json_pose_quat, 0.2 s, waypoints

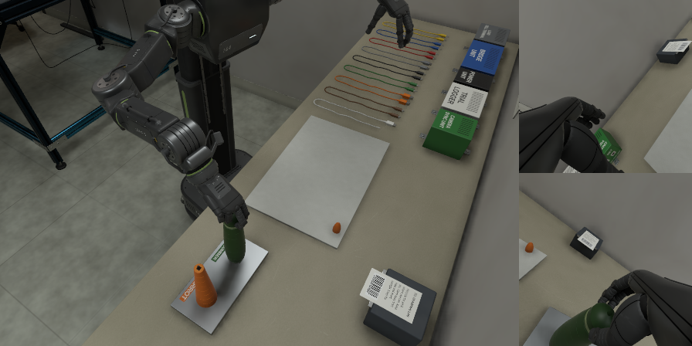R 600 -477 194, 2 5 -100, 100 5 2, 28, tips 11 18 104, 19 58 105, 4 60 105, -8 36 47, -18 35 43. L 564 108 371, 0 0 -100, -100 0 0, 81, tips 13 10 103, 18 -89 104, 3 -90 105, -11 -90 102, -24 -88 86. Base. Camera 951 -752 828, -47 47 -75, 71 70 0
{"right": {"position": [0.600, -0.477, 0.194], "rotation": [0.008, -0.691, -0.723, -0.025], "gripper": 0.028, "thumb": [0.011, 0.018, 0.104], "index": [0.019, 0.058, 0.105], "middle": [0.004, 0.060, 0.105], "ring": [-0.008, 0.036, 0.047], "little": [-0.018, 0.035, 0.043]}, "left": {"position": [0.564, 0.108, 0.371], "rotation": [0.000, 0.708, -0.707, -0.001], "gripper": 0.081, "thumb": [0.013, 0.010, 0.103], "index": [0.018, -0.089, 0.104], "middle": [0.003, -0.090, 0.105], "ring": [-0.011, -0.090, 0.102], "little": [-0.024, -0.088, 0.086]}, "base": [0.000, 0.000, 0.000]}

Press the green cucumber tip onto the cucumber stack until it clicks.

{"right": {"position": [0.600, -0.477, 0.184], "rotation": [0.011, -0.691, -0.723, -0.023], "gripper": 0.014, "thumb": [0.014, 0.046, 0.095], "index": [0.018, 0.044, 0.101], "middle": [0.004, 0.046, 0.100], "little": [-0.018, 0.035, 0.042]}, "left": {"position": [0.565, 0.108, 0.371]}}
